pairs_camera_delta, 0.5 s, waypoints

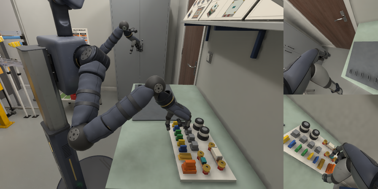R 150 138 609, 0 90 44, 100 0 2, 39, tips 15 9 125, 15 84 125, 7 44 74, -10 41 66, -22 39 60. L -49 -359 1219, 0 89 45, -69 33 -65, 96, tips 15 12 123, 21 -106 124, 4 -106 125, -13 -107 122, -28 -104 102. Base. Camera 572, 0 -89 -45

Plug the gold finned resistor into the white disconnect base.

done
